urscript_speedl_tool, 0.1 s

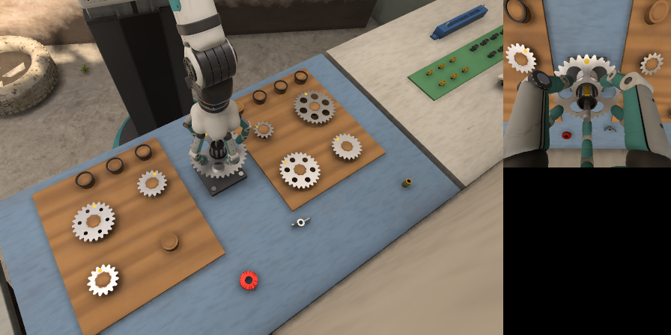R -48 633 402, 0 100 0, 94 0 -35, 82, tips 0 -47 147, 43 -14 147, 30 41 147, -29 40 147, -48 -16 147. Base. Camera 770, 4 88 47, 100 -5 0

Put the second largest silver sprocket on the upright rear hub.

speedl(in_tool([0.063, 0.035, -0.155, 0.00, 0.00, 0.00]), a=5)
rq_move(99)
set_thumb([0.000, -0.036, 0.000])
set_index([0.033, -0.010, 0.000])
set_middle([0.019, 0.016, 0.000])
set_ring([-0.021, 0.028, 0.000])
set_little([-0.029, -0.010, -0.001])
set_base([0.000, 0.000, 0.00])
